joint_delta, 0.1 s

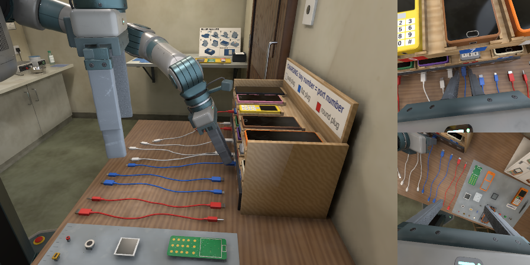R joints -37 124 32 126 -73 67 -127, 465 -355 253, 0 0 -100, 0 -100 0, 128. L joints 73 -2 -92 71 51 -71 65, 708 -155 45, 41 -11 -90, -25 -97 1, 27. Torso joints 756. Camera 524 -717 416, 16 88 -45, 98 -18 0

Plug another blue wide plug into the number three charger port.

L507491503520504471517500
